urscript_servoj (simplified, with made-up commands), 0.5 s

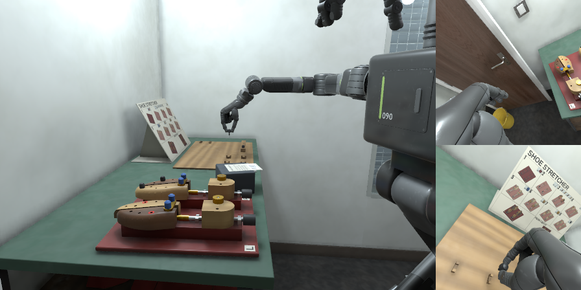R joints 100 101 -98 96 74 -56 25, 376 -625 151, -1 0 -100, 91 -42 -1, 3, tips 15 33 125, 16 58 126, 6 44 66, -10 41 59, -21 41 53. L joints 135 56 -81 117 98 -104 67, 356 223 446, 0 0 -100, -100 -10 0, 96, tips 15 12 123, 21 -106 124, 4 -106 125, -13 -107 122, -28 -104 102. Torso joints 298. Base. Camera 617 613 361, -15 -96 -22, -99 15 0
right: servoj([1.7472, 1.7660, -1.7109, 1.6821, 1.2846, -0.9784, 0.4327])
right: rq_move(246)
right: set_thumb([0.015, 0.033, 0.125])
right: set_index([0.016, 0.058, 0.126])
right: set_middle([0.006, 0.044, 0.066])
right: set_ring([-0.010, 0.041, 0.059])
right: set_little([-0.021, 0.041, 0.053])
left: servoj([2.3636, 0.9715, -1.4107, 2.0350, 1.7170, -1.8188, 1.1610])
left: rq_move(0)
left: set_thumb([0.015, 0.012, 0.123])
left: set_index([0.021, -0.106, 0.124])
left: set_middle([0.004, -0.106, 0.125])
left: set_ring([-0.013, -0.107, 0.122])
left: set_little([-0.028, -0.104, 0.102])
set_torso([0.298])
set_base([0.000, 0.000, 0.0000])

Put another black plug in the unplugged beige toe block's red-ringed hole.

right: servoj([1.6861, 1.5597, -1.6844, 1.8489, 1.1142, -1.0586, 0.8051])
right: rq_move(254)
right: set_thumb([0.016, 0.039, 0.123])
right: set_index([0.017, 0.053, 0.124])
right: set_ring([-0.010, 0.041, 0.058])
left: servoj([2.3636, 0.9707, -1.4108, 2.0348, 1.7170, -1.8186, 1.1616])
set_base([0.000, 0.000, 0.0002])
